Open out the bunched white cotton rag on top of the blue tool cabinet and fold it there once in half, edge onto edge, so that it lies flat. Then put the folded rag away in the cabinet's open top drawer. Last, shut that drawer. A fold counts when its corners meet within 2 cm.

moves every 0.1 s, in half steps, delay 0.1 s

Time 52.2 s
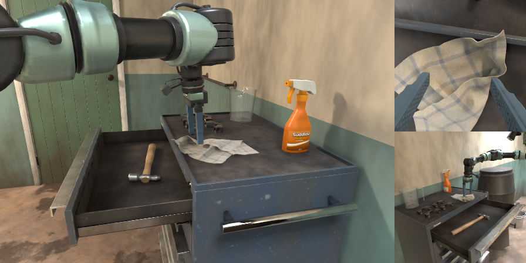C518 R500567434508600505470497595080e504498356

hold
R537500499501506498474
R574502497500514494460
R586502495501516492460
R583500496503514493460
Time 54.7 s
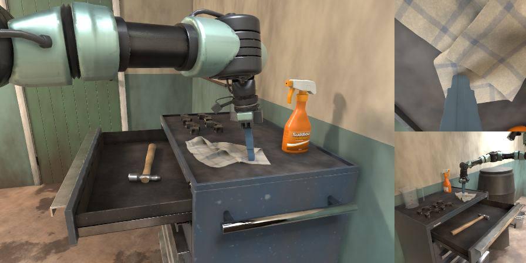C518 R540576413517598497535497594000e514501343

R494504457499534502500
R493504458498530499500
R495504474498518499500
R497504490499508502500
hold
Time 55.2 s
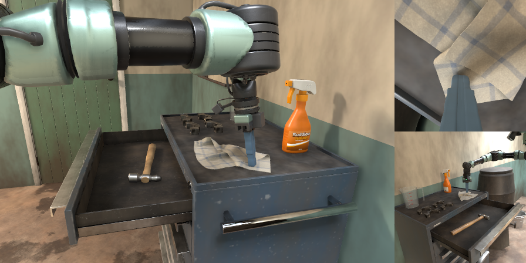C518 R539576406516598493554497584000e517500337

hold
hold
R501504498
R505504504
R506504511498500499516
R507504514
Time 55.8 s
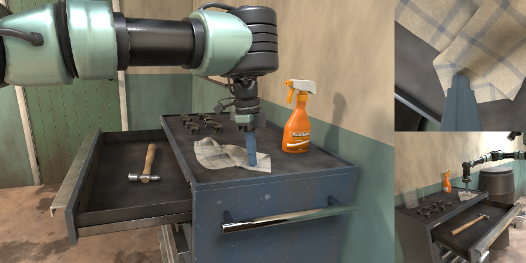C518 R540576407516598493554497584000e516501339

R509504514500500500532
R509504514
R509504514500500500519
R509504516
R509504516500500500518
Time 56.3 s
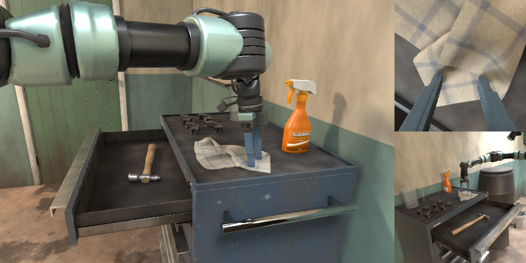C518 R542576411516598492554498584048e513502344

R510504517
R509504514500500500518
hold
hold
R499504502
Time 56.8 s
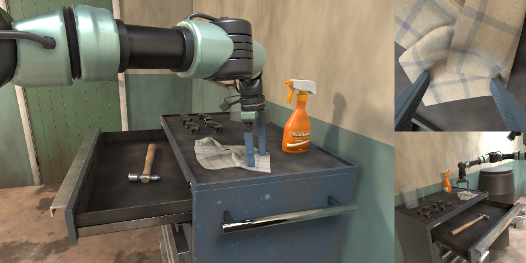C518 R544576414515598492554498584080e511503348

hold
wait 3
R499480502
R497458501503500499494
R491450496504504501495
R484454492504508506487
